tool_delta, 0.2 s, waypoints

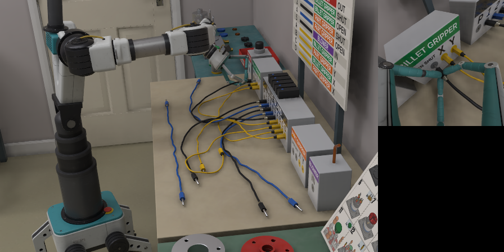R 207 838 2030, 75 60 -27, -66 62 -43, 8, tips 0 -5 160, 12 6 165, -12 5 165. Base. Camera 877, -3 45 89, 100 6 0

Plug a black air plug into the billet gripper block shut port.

R501494503506500500495t500507496i478489486m522489485 B500500500
